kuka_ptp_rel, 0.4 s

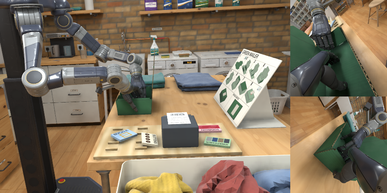R joints 61 40 -81 79 77 -60 -95, 509 -170 893, 41 5 -91, -2 100 4, 33, tips 15 25 124, 21 74 126, 4 72 125, -13 69 122, -27 71 109. L joints 18 47 -73 63 72 -56 -50, 498 -29 877, 1 -1 -100, -16 99 -1, 75, tips 16 -1 124, 21 -90 125, 4 -92 125, -12 -92 121, -28 -94 108. Torso joints 694. Base. Camera 627 -1327 1283, -6 96 -28, 100 5 -5

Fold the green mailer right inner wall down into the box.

R: PTP_REL {A1 9.76, A2 -7.05, A3 -3.24, A4 3.10, A5 1.28, A6 4.70, A7 -15.44}
R: GRIP(13.9)
R: SET_thumb({thumb_x 0.1, thumb_y 4.0, thumb_z -0.9})
R: SET_index({index_x 0.2, index_y -3.6, index_z -0.7})
R: SET_middle({middle_x 0.0, middle_y -4.3, middle_z 0.0})
R: SET_ring({ring_x 0.0, ring_y -2.7, ring_z 0.0})
R: SET_little({little_x 0.0, little_y -2.7, little_z 0.0})
L: GRIP(72.6)
